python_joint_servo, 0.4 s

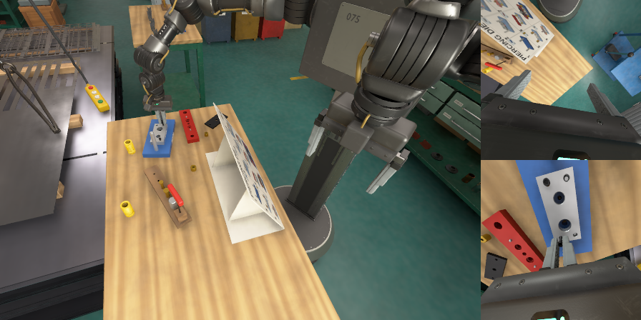R joints 77 65 -120 71 -49 7 -126, 428 -620 920, 0 0 -100, 72 -69 0, 9. L joints 122 17 -102 97 -85 30 168, 510 132 1317, 0 0 -100, 0 100 0, 110. Torso joints 923. Base. Camera 845 163 1635, -52 -40 -76, -67 74 6
right.servo_j([1.350, 1.138, -2.093, 1.242, -0.852, 0.130, -2.200])
right.gripper.move(0.009)
left.servo_j([2.121, 0.300, -1.774, 1.693, -1.478, 0.519, 2.935])
left.gripper.move(0.110)
torso.move(0.923)
base.move(0.000, 0.000, 0.000)

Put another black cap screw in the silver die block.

right.servo_j([1.341, 1.134, -2.092, 1.235, -0.844, 0.132, -2.201])
right.gripper.move(0.000)
base.move(0.000, 0.000, -0.001)
